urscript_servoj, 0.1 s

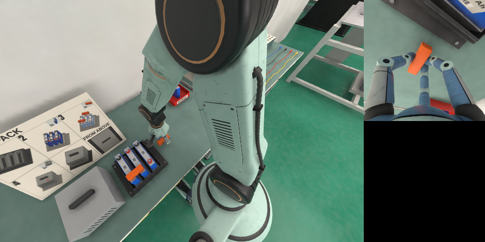R joints -8 10 136 -3 24 11, 300 46 48, 0 1 -100, 100 -2 0, 11, tips 0 -29 146, 5 3 146, -5 3 146. Torso joints 216. Base. Camera 26 162 650, 39 -37 -84, -69 -72 0
servoj([-0.1373, 0.1693, 2.3724, -0.0437, 0.4248, 0.1988])
rq_move(236)
set_thumb([0.000, -0.029, 0.146])
set_index([0.005, 0.003, 0.146])
set_middle([-0.005, 0.003, 0.146])
set_torso([0.216])
set_base([0.000, 0.000, 0.0000])

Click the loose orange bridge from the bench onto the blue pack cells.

servoj([-0.1723, 0.0992, 2.3380, -0.0476, 0.5311, 0.2346])
rq_move(209)
set_thumb([0.000, -0.002, 0.134])
set_index([-0.026, -0.015, 0.117])
set_middle([0.026, -0.015, 0.117])
set_base([0.000, 0.000, -0.0001])
